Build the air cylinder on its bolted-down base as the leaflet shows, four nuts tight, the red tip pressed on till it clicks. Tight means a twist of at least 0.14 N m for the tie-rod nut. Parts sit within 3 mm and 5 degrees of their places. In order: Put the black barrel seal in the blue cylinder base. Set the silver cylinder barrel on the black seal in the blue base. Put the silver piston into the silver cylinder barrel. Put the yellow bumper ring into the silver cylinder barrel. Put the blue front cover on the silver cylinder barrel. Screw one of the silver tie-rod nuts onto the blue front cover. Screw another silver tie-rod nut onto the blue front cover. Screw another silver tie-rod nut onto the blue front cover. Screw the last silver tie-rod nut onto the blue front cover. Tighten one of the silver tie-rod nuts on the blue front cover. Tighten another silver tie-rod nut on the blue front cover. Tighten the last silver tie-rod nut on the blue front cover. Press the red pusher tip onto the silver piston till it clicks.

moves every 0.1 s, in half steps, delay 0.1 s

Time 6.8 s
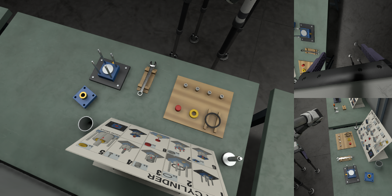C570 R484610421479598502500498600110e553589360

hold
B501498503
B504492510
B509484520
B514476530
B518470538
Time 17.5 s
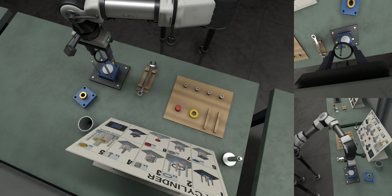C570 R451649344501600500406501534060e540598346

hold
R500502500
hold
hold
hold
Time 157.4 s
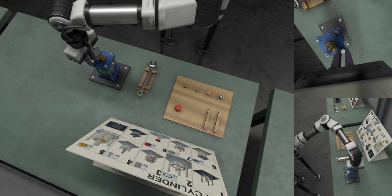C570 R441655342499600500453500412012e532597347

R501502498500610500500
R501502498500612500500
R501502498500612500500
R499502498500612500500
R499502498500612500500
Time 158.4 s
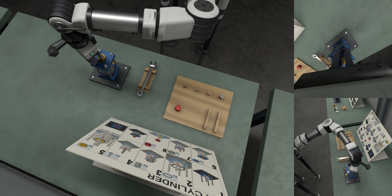C570 R441655342500600501444500583012e531608344

R496500499499612502500
R496500499499614502500
R496500499499614502500
R496500499499612502500e493522496
R496500501499612502500
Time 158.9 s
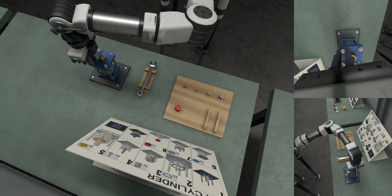C570 R441655341500600500539500592012e531612343

R496500501499612502500e498500499
R496500501500614500500e503484503
R498500501500614500500
R498500501500612500500
R498500501500612500500
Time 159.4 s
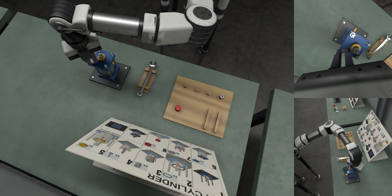C570 R441655341500600500596500527012e531612343

R497500503500612500500
R497500503500612500500e499490502
R499500502500612500500
R499500502500612500500e502496501
R499500502500612500500
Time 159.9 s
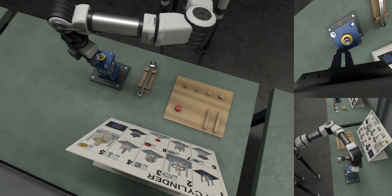C570 R441655341500600500568500427012e530612343

R499500502500604500500
R499500502500568500500
hold
hold
R500500500500500500500
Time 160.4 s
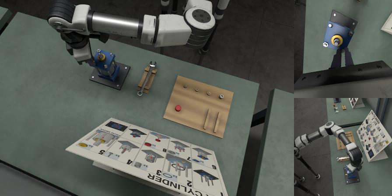C570 R441655341500600500525500403012e530613343

hold
hold
R500500500500500500514
R500500500500500500508
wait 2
R500500500500492500500
R500500500500454500500
R500498500500414500500
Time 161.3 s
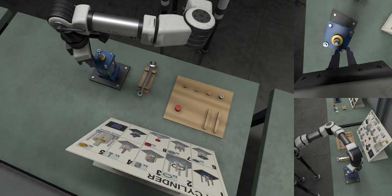C570 R441655341500600500526500404020e530613343

R500500500502392501500
R500500500502388501500
R502500501500388500500
R500498500500388500500
R500500500500388500500
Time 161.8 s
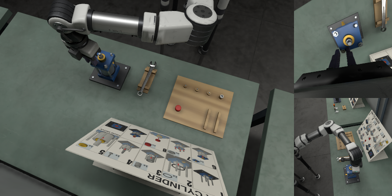C570 R441655342500600500595500469020e531609343

R500500500502386501500
R500500500500386500500
R500500500500388500500
R500500500500388500500
R500500500502386501500
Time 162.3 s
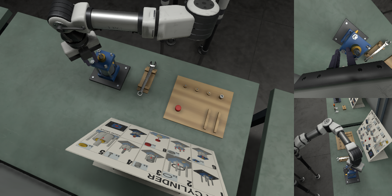C570 R441655342500600500577500564020e531604345

R500500500502386501500
R500500500500388500500
R500500500500388500500
R500500500500388500500
R500500500500388500500e501488504
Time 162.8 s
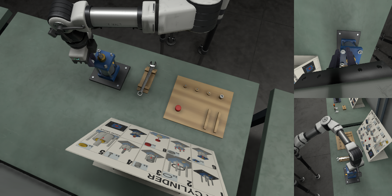C570 R441655342499600500487500599020e532598346

R500500500500388500500e501506498
R500500500500386500500
R500500500500386500500e499494502
R500498500500388500500e501506498
R500500500500388500500
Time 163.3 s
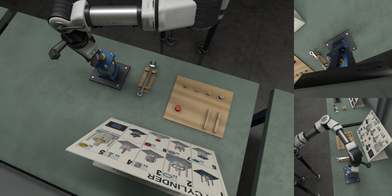C570 R441655342500600500409500542020e532598346

R501502498500386500500e499496502
R500500500500386500500e501504498
R500500500500388500500
R500500500500396500500
R500500500500432500500
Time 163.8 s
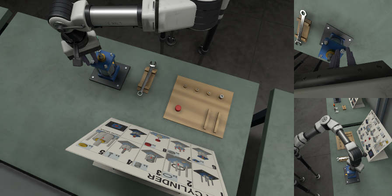C570 R441655341500600500416500446020e532597347

R501500502500472500480
R500500500
hold
hold
hold
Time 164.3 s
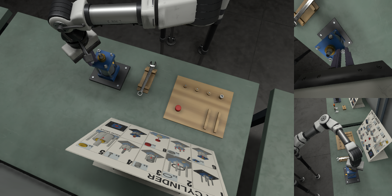C570 R441655342500600500429500430012e532596347

hold
R500500500500508500500
R500500500500544500500
R500500500500586500500
R500500500500608500500e499532489
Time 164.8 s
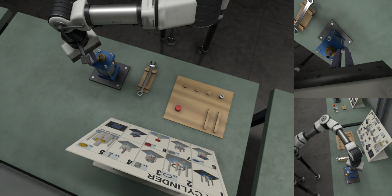C570 R441655342500600500416500446012e532596347

R498500499500612500500
R498500499500612500500
R498500499500614500500
R498500499499614502500
R498500499499612502500
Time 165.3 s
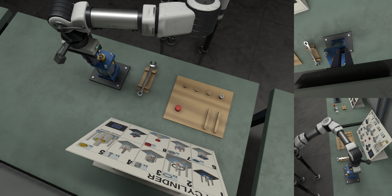C570 R441655342500600500414500551012e531604345

R498500499500612500500
R498500499500614500500
R496500499500614500500
R496500499501612502500
R496500499501612502500
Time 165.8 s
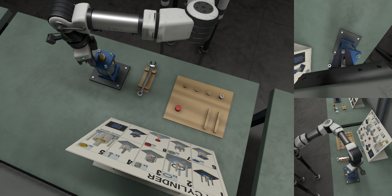C570 R441655342500600500487500599012e531608344

R496500499499612502500
R496500501500614500500
R498500501500614500500
R498500501499614502500
R498500501499612502500
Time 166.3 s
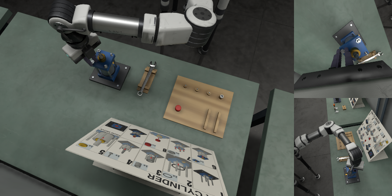C570 R441655341500600500583500556012e531613343

R498500501500612500500e499490502
R498500501500614500500
R498500501500614500500
R498500501500612500500
R498500501500612500500
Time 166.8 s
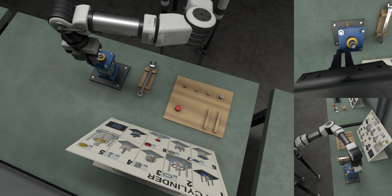C570 R441655341500600500595500469012e530613343

R499500502500614500500
R499500502500614500500
R499500502500606500500
R500500500500568500500
hold
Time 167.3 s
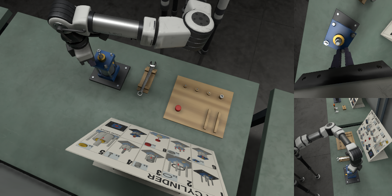C570 R441655341500600500529500404012e530615342

R500500500500504500500
hold
R500500500500500500514
R500500500500500500508
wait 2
R500500500500492500500
